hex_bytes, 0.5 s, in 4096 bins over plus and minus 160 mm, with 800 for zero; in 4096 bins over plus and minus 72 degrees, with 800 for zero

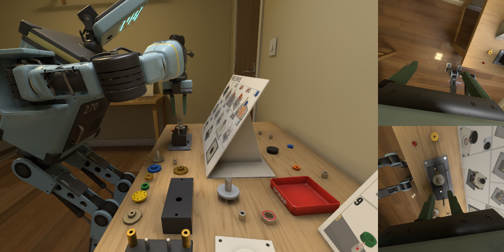R -46 160 694, 0 100 1, 100 0 -5, 32. L -63 49 1125, 0 100 0, -5 0 -100, 110. Base. Camera 297, -1 30 95, 100 5 0

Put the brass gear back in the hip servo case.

34D8337F37FC7FD7EBB58800800800800800800000800800800
